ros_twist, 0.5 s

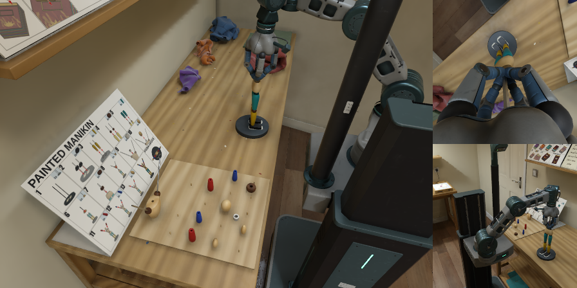R 246 417 250, -2 5 -100, -20 98 5, 0, tips 0 -11 156, 9 0 157, 0 8 158, -10 0 157. Base. Camera -670 307 758, 70 20 -68, 28 -96 0

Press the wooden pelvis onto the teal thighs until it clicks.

twist: {linear: {x: 0.001, y: 0.000, z: -0.012}, angular: {x: 0.00, y: 0.00, z: 0.00}}
gripper: {position: 0.000}
thumb: {thumb_x: 0.000, thumb_y: 0.000, thumb_z: 0.000}
index: {index_x: 0.000, index_y: 0.000, index_z: 0.000}
middle: {middle_x: 0.000, middle_y: 0.000, middle_z: 0.000}
ring: {ring_x: 0.000, ring_y: 0.000, ring_z: 0.000}
cmd_vel: {linear: {x: 0.000, y: 0.000}, angular: {z: 0.000}}
